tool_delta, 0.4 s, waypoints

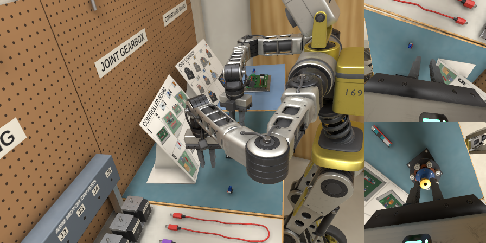R 110 599 950, 0 100 0, 77 0 -64, 26. L -22 596 734, 0 100 0, -97 0 25, 24. Base. Camera 728, -9 50 86, 98 18 0

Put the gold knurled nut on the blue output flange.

R500500502500500532474 L500499500500500501500 B500500500
